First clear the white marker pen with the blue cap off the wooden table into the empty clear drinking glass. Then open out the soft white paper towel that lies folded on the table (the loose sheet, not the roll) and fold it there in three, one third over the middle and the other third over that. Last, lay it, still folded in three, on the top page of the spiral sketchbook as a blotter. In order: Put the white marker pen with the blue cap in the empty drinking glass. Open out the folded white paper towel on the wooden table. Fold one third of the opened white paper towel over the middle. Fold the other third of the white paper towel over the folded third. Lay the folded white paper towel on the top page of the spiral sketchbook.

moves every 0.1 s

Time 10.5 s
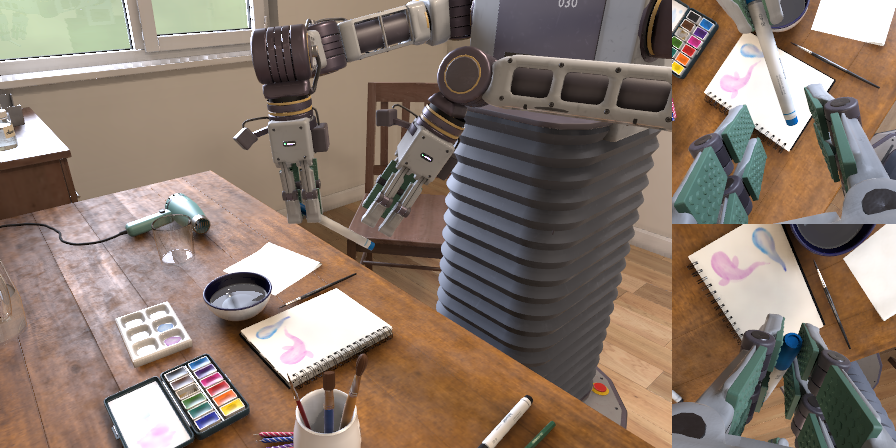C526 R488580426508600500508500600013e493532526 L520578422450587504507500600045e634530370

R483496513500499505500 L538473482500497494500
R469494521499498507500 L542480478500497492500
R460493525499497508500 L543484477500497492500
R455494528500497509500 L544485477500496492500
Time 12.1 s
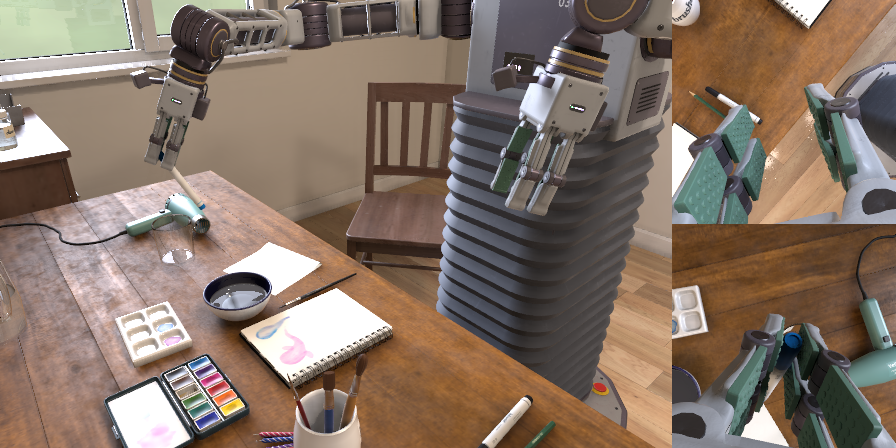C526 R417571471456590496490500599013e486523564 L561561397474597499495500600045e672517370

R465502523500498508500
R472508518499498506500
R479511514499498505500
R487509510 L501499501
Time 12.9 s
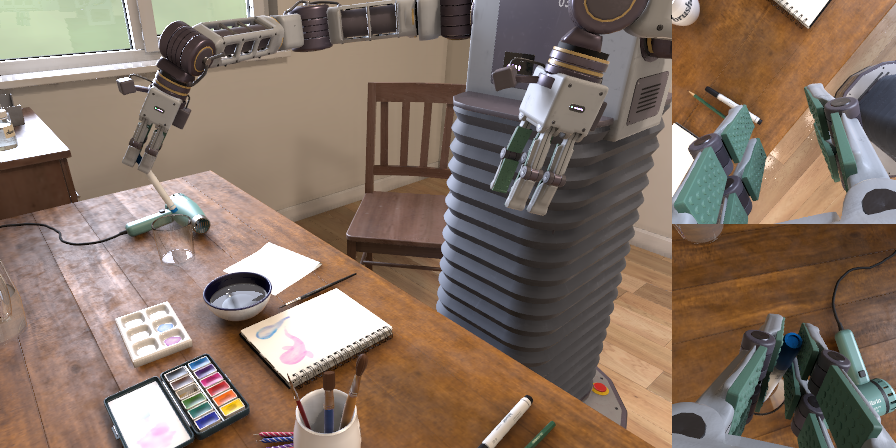C526 R405575478449586493487500599013e487525569 L561561397474597499495500600045e672517370

hold
R501499500
hold
R502498500
R502498500
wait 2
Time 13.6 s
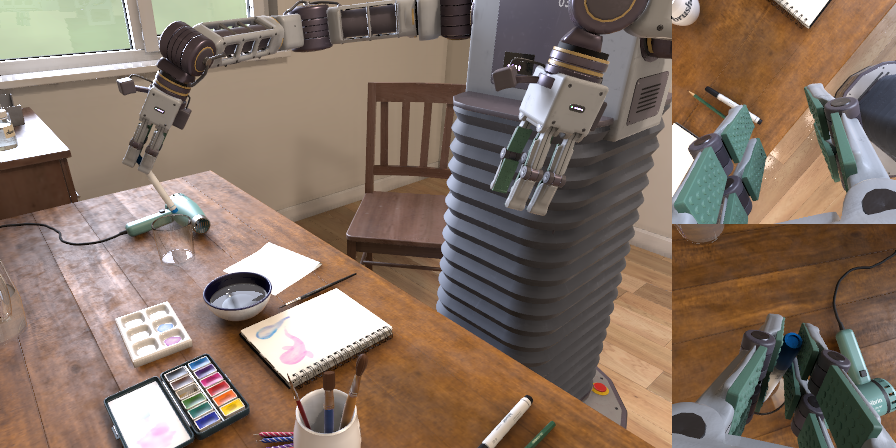C526 R405575478449586493487500599013e487525569 L561561397474597499495500600045e672517370

R502510501
R503521501
R504530501
R505531501
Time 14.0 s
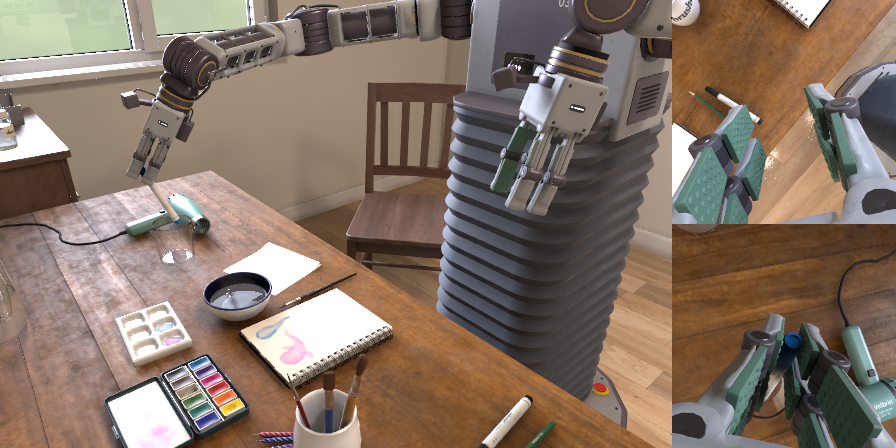C526 R406583478449586494487500599013e487528569 L561561397474597499495500600045e672517370

R505530502
R504525502
R503519502
R504516502
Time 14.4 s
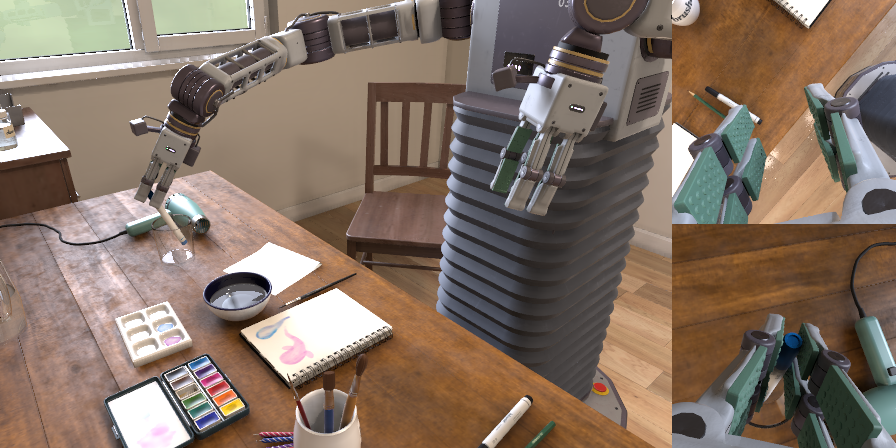C526 R407595478449586494487500599013e488531569 L561561397474597499495500600045e672517370

R503513501
R503511501500500500523
R502506501
hold
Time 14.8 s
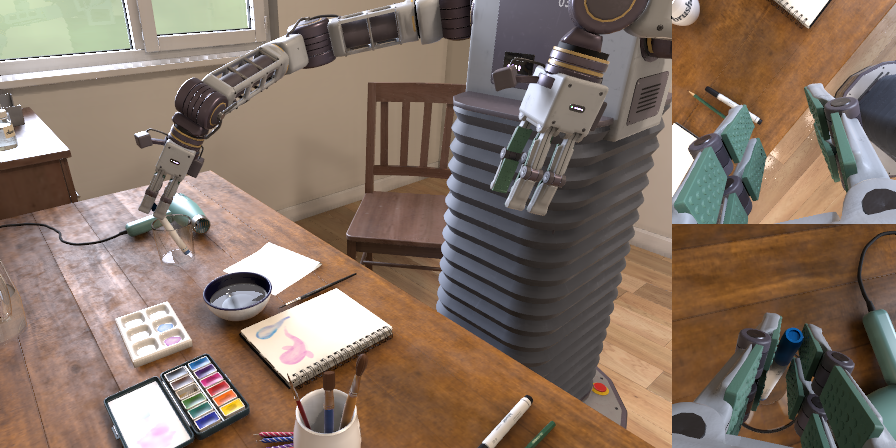C526 R408600479449586494487500599024e488533569 L561561397474597499495500600045e672517370

hold
hold
hold
R507486502
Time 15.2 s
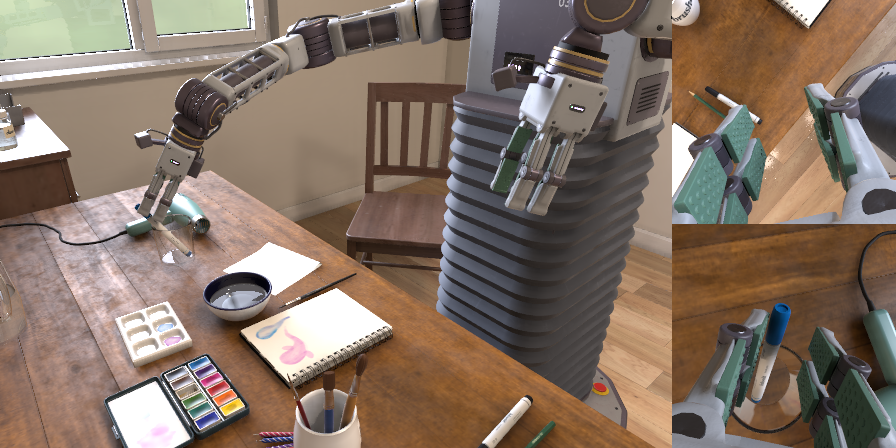C526 R408600479449586494487500599036e488533569 L561561397474597499495500600045e672517370

R513474503
R517465501
R519467498500501500497
R520476496499506496500
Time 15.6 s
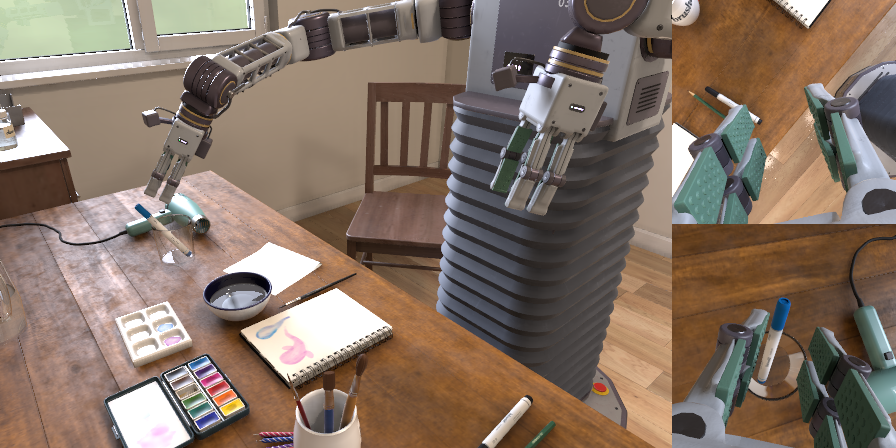C526 R414589479448585493488500599036e488529573 L561561398474597499495500600045e672517370

R521489495499511492494
R524498492498514490500
R526502491498516489496
R527504490498516489500
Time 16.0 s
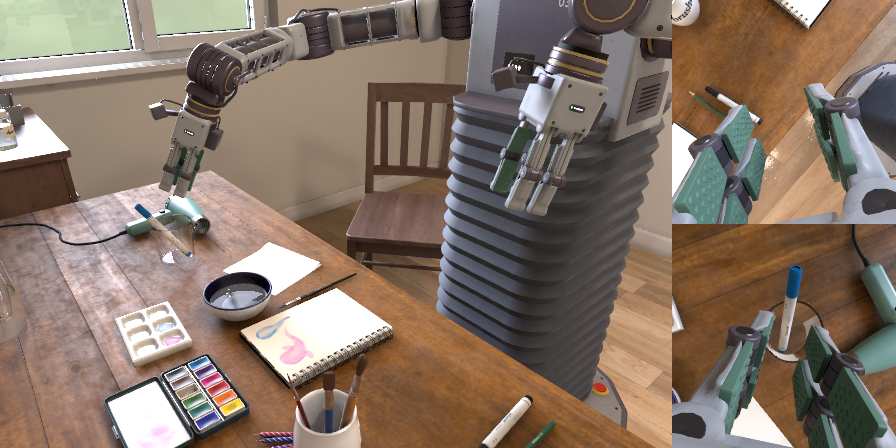C526 R424587476459591500507504600026e487529569 L561561397474597499495500600045e672517370

R526503490498516489496
R525505490498515489500
R525507491498515489496
R525509492498515490500
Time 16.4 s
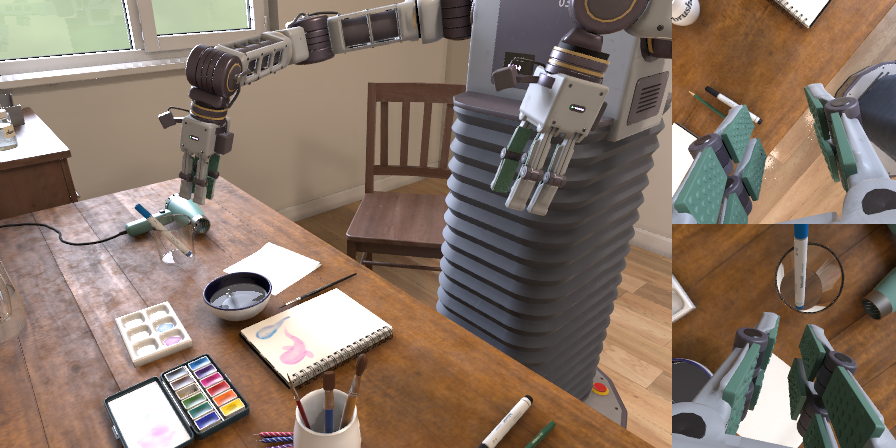C526 R434590471475597504529504595019e487531563 L561561397474597499495500600045e672517370

R525509491497514490496
R528514489497514490500
R532519488498515490496
R532524489498515490500
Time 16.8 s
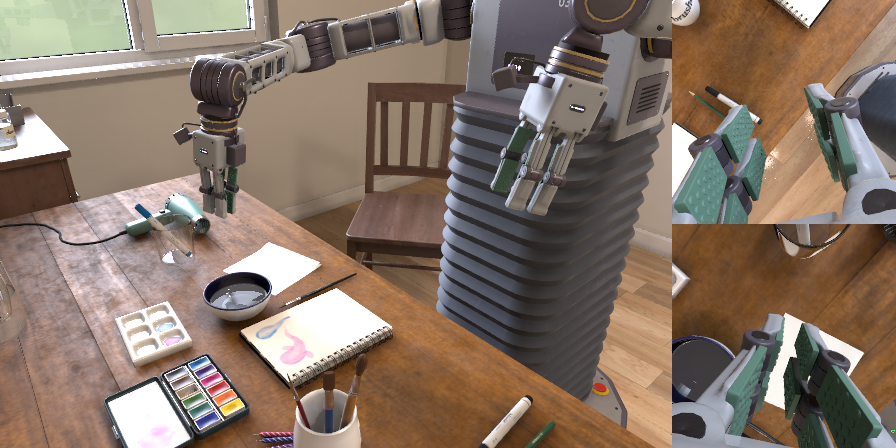C526 R446596466490599504549501587011e488535558 L561561397474597499495500600045e672517370

R528525491498515490500
R522530493498511492500
R515533495498506496500
R508533497
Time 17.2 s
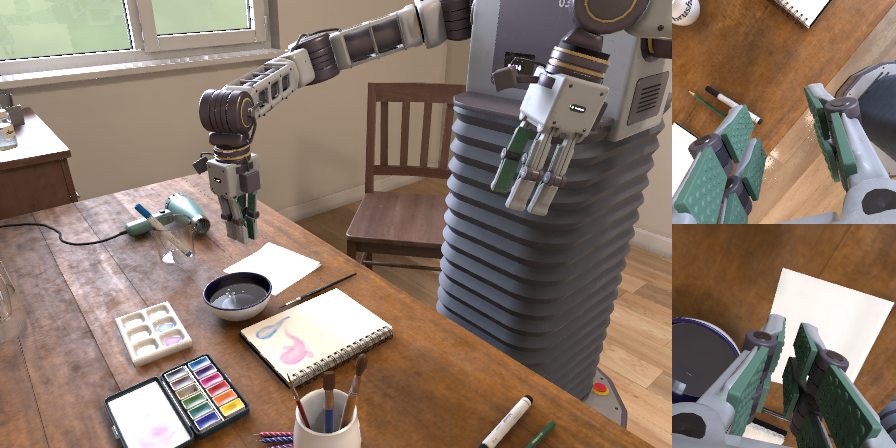C526 R455609463501600502563498578011e489542556 L561561397474597499495500600045e672517370

R503528499500500500503
R501515500
hold
R501498500499500500496
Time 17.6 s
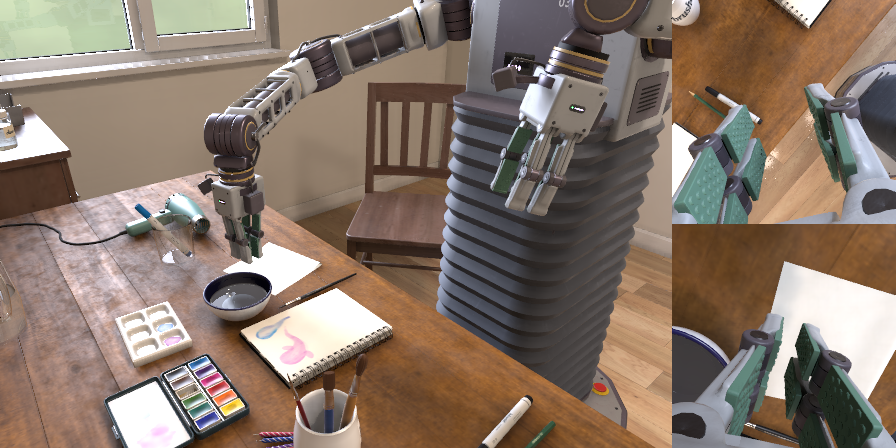C526 R456617462501600503563497578014e490545554 L561561397474597499495500600045e672517370

hold
hold
hold
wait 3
R500498502
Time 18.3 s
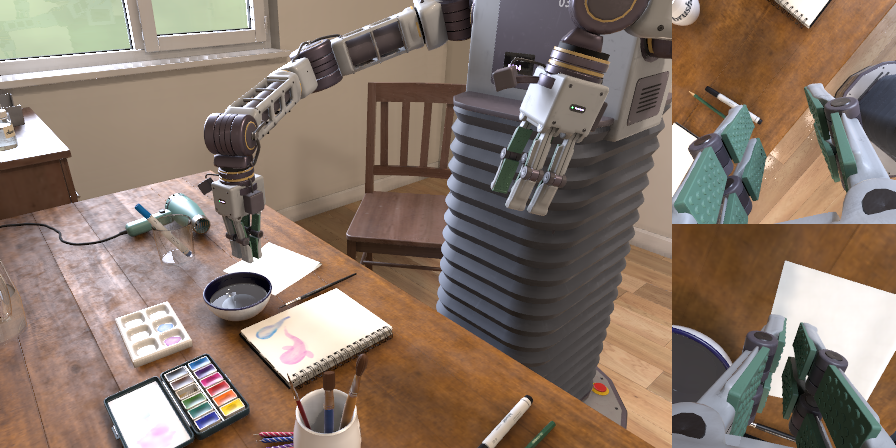C526 R456617462501600502563498578010e490545554 L561561397474597499495500600045e672517370

hold
R500498501
hold
hold
R499509501
